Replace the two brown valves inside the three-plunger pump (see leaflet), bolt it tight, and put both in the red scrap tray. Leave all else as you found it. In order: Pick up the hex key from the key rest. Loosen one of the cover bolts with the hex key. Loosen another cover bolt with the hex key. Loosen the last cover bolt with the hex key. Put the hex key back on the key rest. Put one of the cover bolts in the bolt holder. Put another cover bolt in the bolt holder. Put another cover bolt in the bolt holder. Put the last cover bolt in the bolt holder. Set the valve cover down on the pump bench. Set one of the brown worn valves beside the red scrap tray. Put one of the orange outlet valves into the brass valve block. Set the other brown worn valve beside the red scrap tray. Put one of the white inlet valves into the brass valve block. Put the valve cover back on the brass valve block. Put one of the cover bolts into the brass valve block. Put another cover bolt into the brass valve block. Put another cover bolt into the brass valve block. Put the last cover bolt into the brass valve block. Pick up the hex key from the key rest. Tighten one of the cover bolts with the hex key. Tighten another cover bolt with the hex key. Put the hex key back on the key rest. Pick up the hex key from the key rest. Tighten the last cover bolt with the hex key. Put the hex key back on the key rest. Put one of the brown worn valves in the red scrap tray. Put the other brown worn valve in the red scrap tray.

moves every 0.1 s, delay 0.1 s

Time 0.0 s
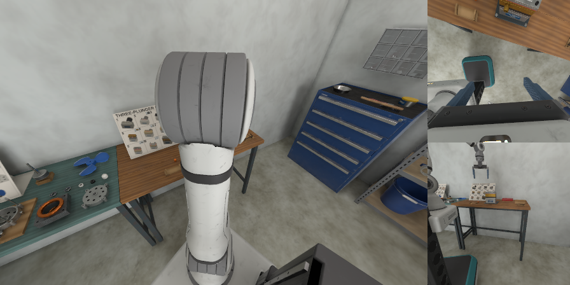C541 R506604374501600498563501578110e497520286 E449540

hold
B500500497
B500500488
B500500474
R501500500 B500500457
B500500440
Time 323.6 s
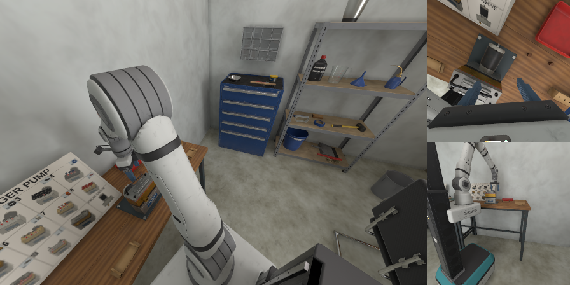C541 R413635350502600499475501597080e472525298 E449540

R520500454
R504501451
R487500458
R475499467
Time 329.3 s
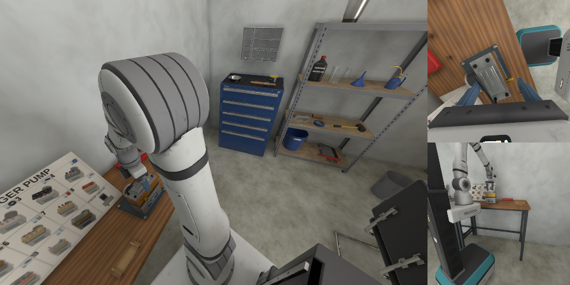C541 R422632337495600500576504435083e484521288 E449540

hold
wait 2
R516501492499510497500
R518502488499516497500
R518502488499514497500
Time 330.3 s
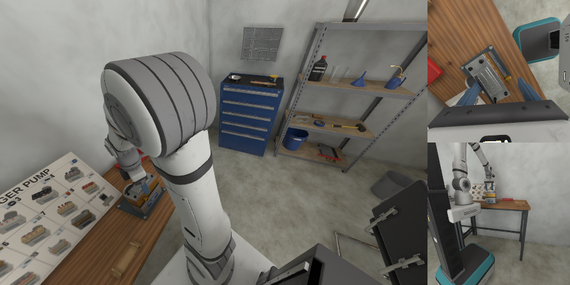C541 R424632334495600502567505426083e486520285 E449540

R518502484497517497500
R518502484497514496500
hold
R513502491497504496500
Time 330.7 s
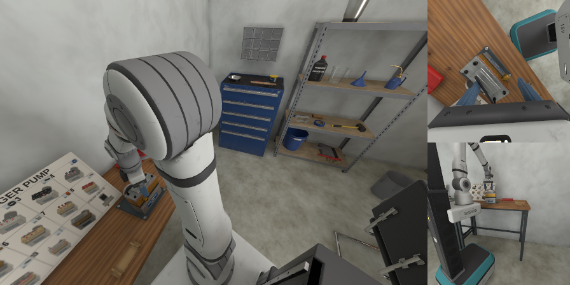C541 R425632332495600502558505418084e487520284 E449540

R513502492
hold
R513502489497507497500
R513501485497514497500
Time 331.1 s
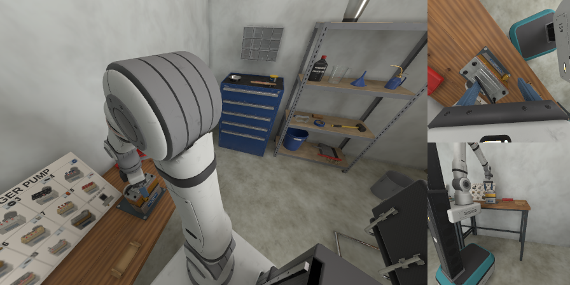C541 R425632332495600502557505418083e487520284 E449540

R513501483497515497500
R513501486497510497500
hold
hold
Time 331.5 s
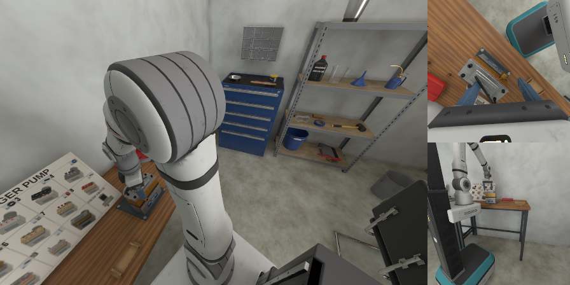C541 R425632330495600503546505412084e488520283 E449540

R512502485497511497500
R512502482497517497500
R512502482497514497500
hold
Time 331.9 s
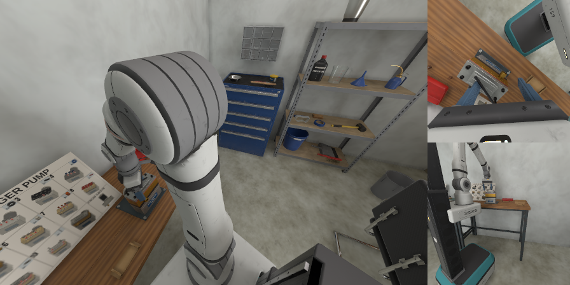C541 R425632328495600503536505407084e489520282 E449540

hold
R508503497497495496500
R504503506497486497500
R496503513496479498500
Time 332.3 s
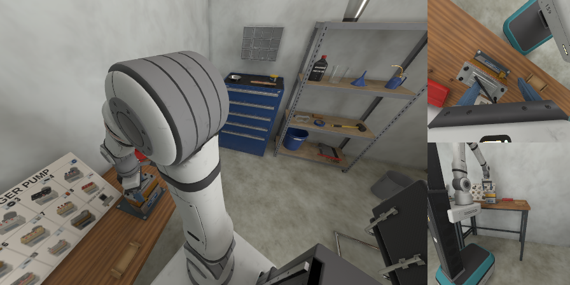C541 R425632329496600503540504408081e486520284 E449540

R485503517496477501500
R474503507496481505500
R469503494495487507500
R471503487495492508500
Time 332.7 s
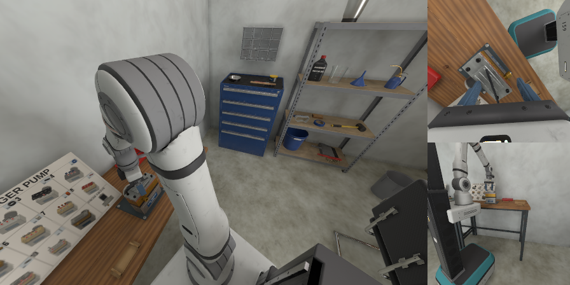C541 R418633333493600496563501422080e479521289 E449540

R477503489495494507500
R487502494
hold
hold
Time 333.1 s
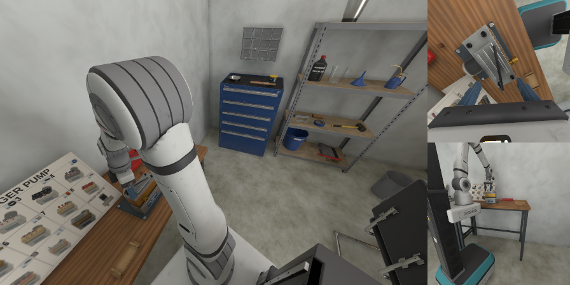C541 R410635330487599490568502427080e476522291 E449540

hold
R511498506502501497500
R522497512504501495500
R530495515506502493500
